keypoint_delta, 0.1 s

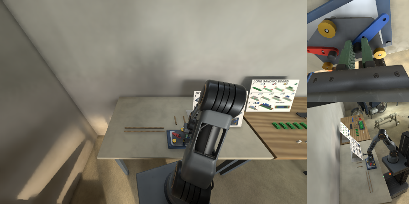R 250 682 382, 0 100 0, 98 0 -20, 17. Base. Camera 1615, 0 68 73, 100 0 0

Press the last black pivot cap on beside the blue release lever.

R500500501516500497483500503 B500500500
